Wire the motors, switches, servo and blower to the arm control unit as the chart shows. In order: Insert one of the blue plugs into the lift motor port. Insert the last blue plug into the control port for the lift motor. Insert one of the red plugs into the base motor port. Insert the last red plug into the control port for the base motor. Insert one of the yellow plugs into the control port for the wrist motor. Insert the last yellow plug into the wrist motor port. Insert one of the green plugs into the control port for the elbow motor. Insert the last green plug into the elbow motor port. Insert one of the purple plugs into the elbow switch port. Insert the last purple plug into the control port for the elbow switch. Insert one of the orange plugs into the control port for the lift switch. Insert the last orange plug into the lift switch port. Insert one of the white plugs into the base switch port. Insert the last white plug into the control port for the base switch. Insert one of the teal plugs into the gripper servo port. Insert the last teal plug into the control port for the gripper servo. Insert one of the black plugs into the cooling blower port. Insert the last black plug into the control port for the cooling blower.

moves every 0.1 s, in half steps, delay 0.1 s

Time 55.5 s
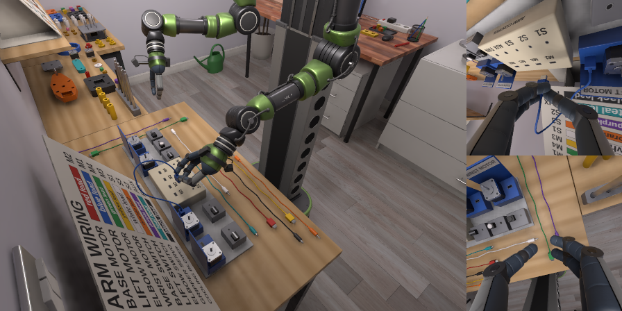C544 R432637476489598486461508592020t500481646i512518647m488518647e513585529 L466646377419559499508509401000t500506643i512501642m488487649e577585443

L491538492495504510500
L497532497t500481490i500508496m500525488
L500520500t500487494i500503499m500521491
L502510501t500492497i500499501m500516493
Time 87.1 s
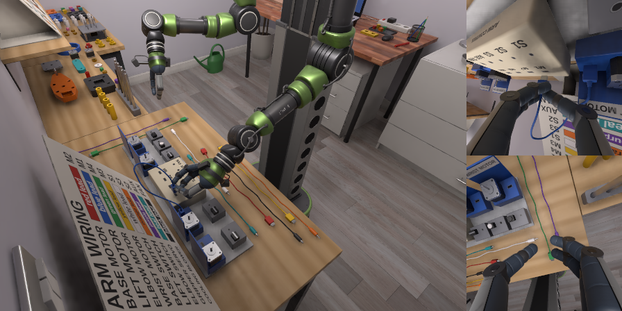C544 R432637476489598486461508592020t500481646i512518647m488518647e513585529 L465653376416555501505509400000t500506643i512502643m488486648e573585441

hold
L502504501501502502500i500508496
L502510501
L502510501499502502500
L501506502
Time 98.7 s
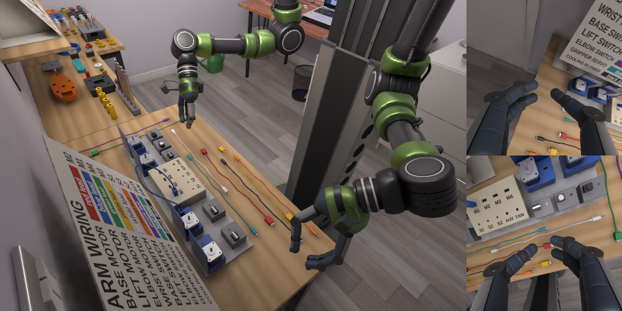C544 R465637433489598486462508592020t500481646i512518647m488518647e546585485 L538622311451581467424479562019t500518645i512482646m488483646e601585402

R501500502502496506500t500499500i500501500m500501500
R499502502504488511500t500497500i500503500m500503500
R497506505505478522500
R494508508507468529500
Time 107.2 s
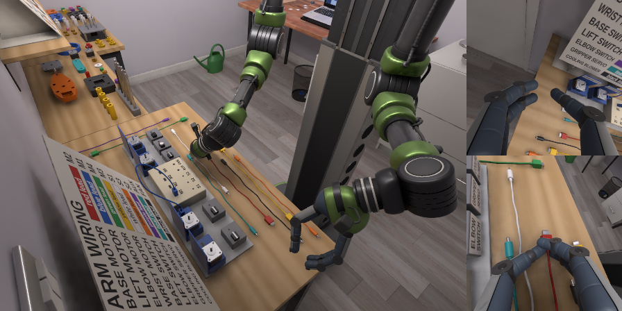C544 R477668432491575566586473543000t500494643i512498642m488514648e530586474 L538622311451581467424479562019t500518645i512482646m488483646e601585402

R501462502
R501476502
R501488502
hold
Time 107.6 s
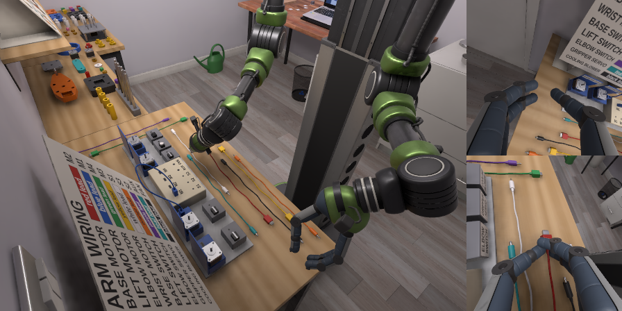C544 R477663432491575566586473543000t500494644i512498643m488514649e531586476 L538622311451581467424479562019t500518645i512482646m488483646e601585402

hold
R506496498495502504500
R510492493487504506500
R518484484474506512500
R524476476463508516500
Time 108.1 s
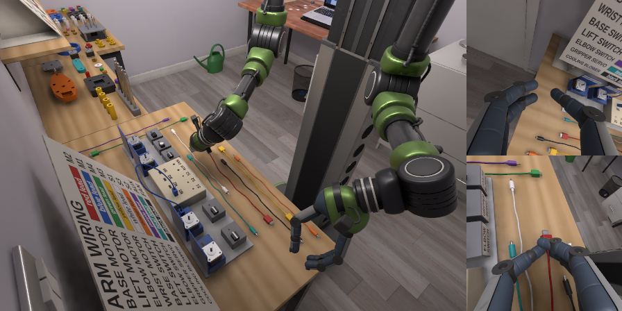C544 R478661430490579561588479542000t500494644i512498643m488514649e533586479 L538622311451581467424479562019t500518645i512482646m488483646e601585402

R530462470451510519500
R535450464442512522500
R538440459437514519500t500517490i500492495m500477489
R538436453434514516500t500520488i500490494m500475488
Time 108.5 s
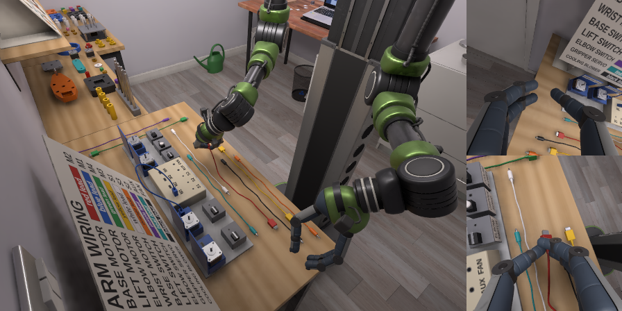C544 R484654423481592533592505539000t500494644i512498643m488514649e537585492 L538622311451581467424479562019t500518645i512482646m488483646e601585402

R534440439433516512500t500522486i500488493m500473486
R527452423434518510500t500522487
R520472402434520503500
R517488384435522499500t500519489i500490495m500475488
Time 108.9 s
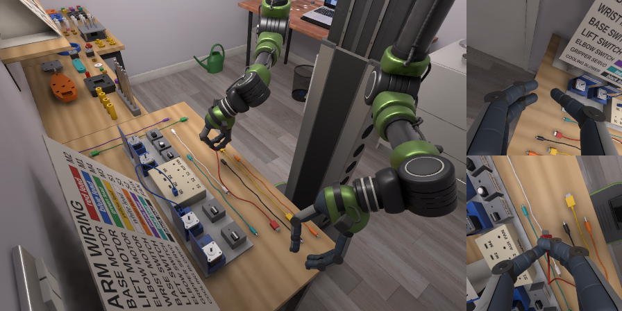C544 R488646412476597501594523525000t500495643i512498643m488514649e537584498 L538622311451581467424479562019t500518645i512482646m488483646e601585402

R515496370434522497500t500514492i500494497m500479490
R515498364433522493500
R514498360434522491500t500517491i500492496m500477489
R510498361436522488500t500519489i500490495m500475488
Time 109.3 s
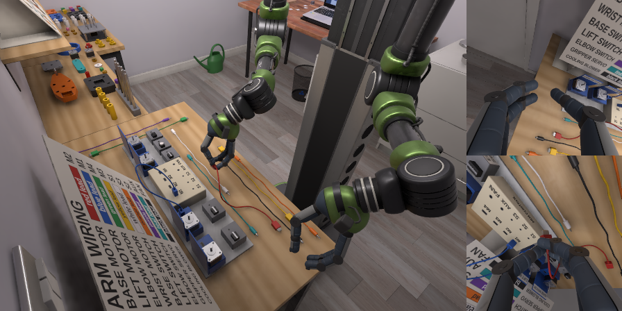C544 R491645384476589461597526499000t500494643i512498643m488514649e535585489 L538622311451581467424479562019t500518645i512482646m488483646e601585402

R502500361437524486500t500522487i500488493m500473486
R491504363438524483500
R481510368442526482500
R475514378448526480500
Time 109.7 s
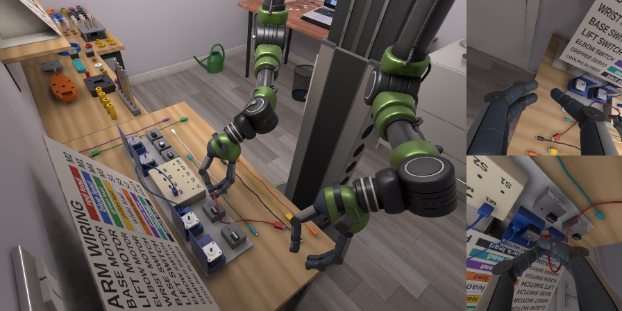C544 R489645358475571434596513477000t500495643i512498643m488514649e532585473 L538622311451581467424479562019t500518645i512482646m488483646e601585402

R474522401457522484500
R478528427467516487500
R485536459479510492500
R494538481
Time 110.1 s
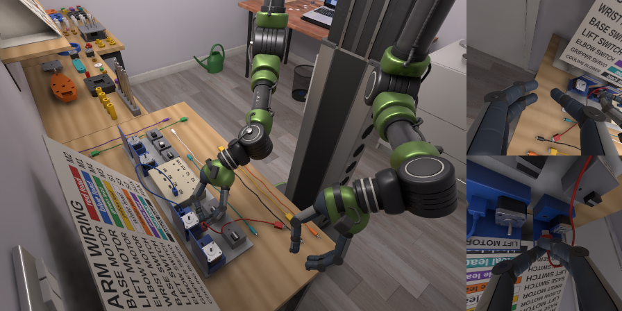C544 R485649343472558423594499465000t500495643i512498643m488514649e530583458 L538622311451581467424479562019t500518645i512482646m488483646e601585402

R499534496
R501524502t500517491i500492496m500477489
R501512502t500511495i500497499m500482492
Rt500510496i500498500m500483493
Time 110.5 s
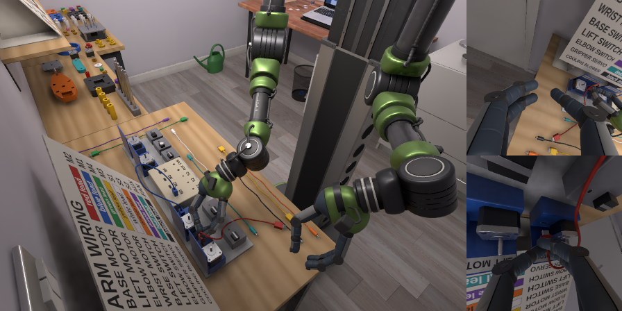C544 R485655342472556422593497464000t500495643i512498643m488514649e529582454 L538622311451581467424479562019t500518645i512482646m488483646e601585402

Rt500512494i500496498m500481492
Rt500515492i500493497m500479491
hold
hold
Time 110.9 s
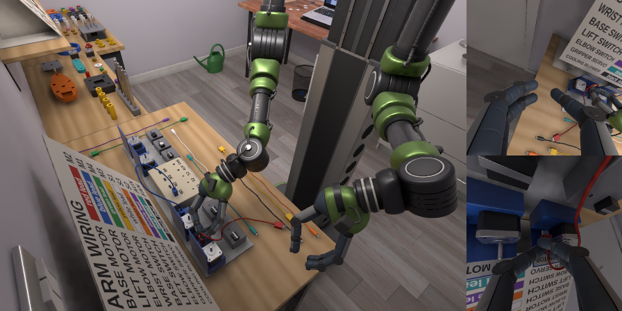C544 R485655342472556422593497464000t500494644i512498643m488514649e529582454 L538622311451581467424479562019t500518645i512482646m488483646e601585402

R501500504
R501504504498502499500
R504510505498504499500
R504512505
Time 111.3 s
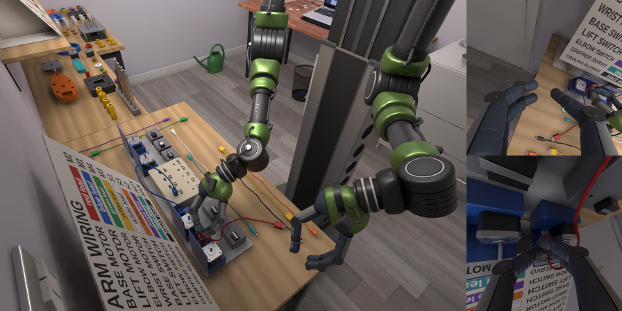C544 R485656342472556422593497464000t500494644i512498643m488514649e529582453 L538622311451581467424479562019t500518645i512482646m488483646e601585402

hold
R501506504
R501504502
R501506502
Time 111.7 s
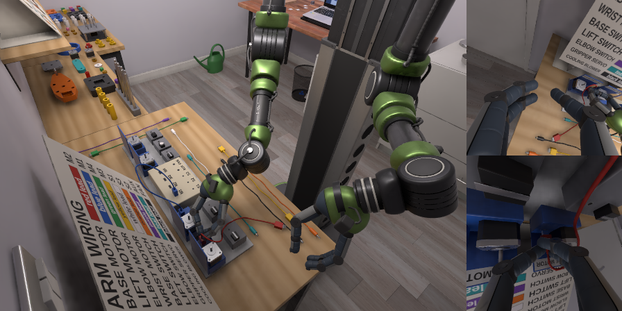C544 R485658342471556422593496462000t500494644i512498643m488514649e529581452 L538622311451581467424479562019t500518645i512482646m488483646e601585402

R499506502
R499508504t500513494i500495498m500481492
Rt500515492i500493496m500479490
Rt500518490i500491495m500477489
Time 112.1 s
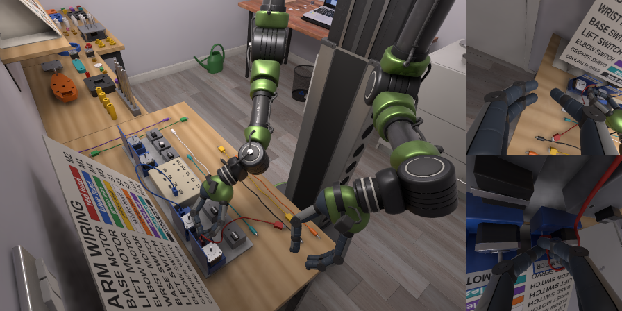C544 R485658342471555422593496463000t500494644i512498643m488514649e529581451 L538622311451581467424479562019t500518645i512482646m488483646e601585402

R499506504t500520488i500489494m500475488
Rt500522487i500488493m500473487
hold
Rm500473486
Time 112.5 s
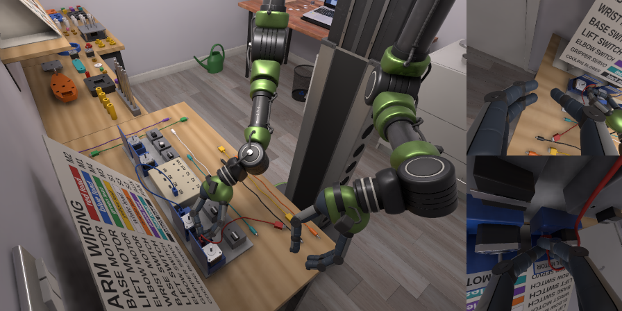C544 R485658342471555422593496463000t500495643i512498643m488514649e529581451 L538622311451581467424479562019t500518645i512482646m488483646e601585402

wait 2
R500508506
R500510508
R500514508
R500516508
R498516507
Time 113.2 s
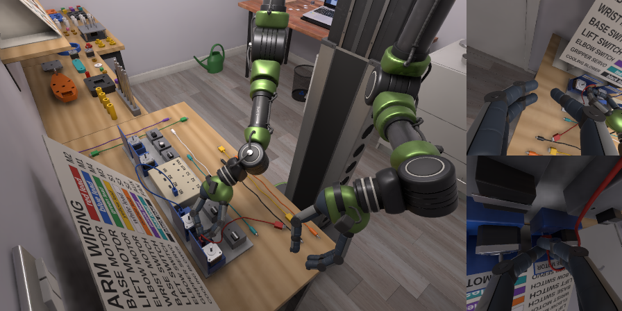C544 R485659342471555422593496463000t500495643i512498643m488514649e529581451 L538622311451581467424479562019t500518645i512482646m488483646e601585402

hold
hold
hold
R499512509507502504500
R499512509512502507500
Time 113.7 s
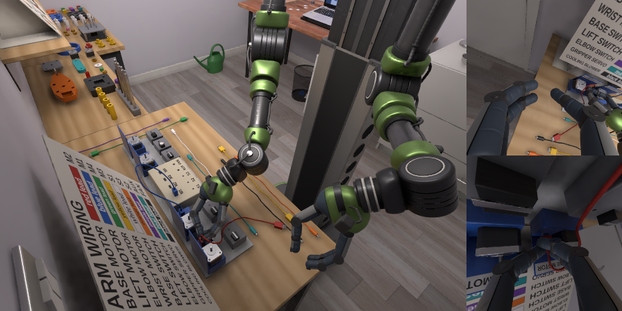C544 R485659342471555421593496463000t500495643i512498643m488514649e529581450 L538622311451581467424479562019t500518645i512482646m488483646e601585402

R499510509516500510500
R499510509517500509500
R497512509515500508500
R497514509512502507500
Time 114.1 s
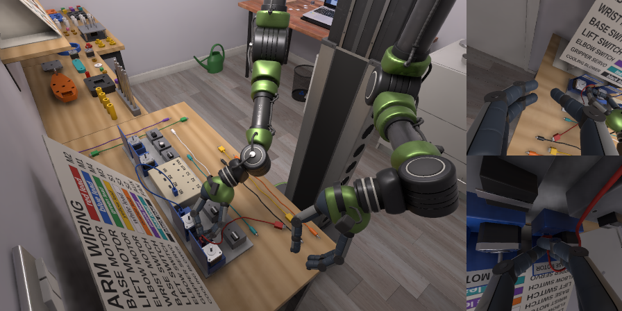C544 R485659342468558425593503463000t500495643i512498643m488515649e529580449 L538622311451581467424479562019t500518645i512482646m488483646e601585402

hold
hold
hold
R495512512
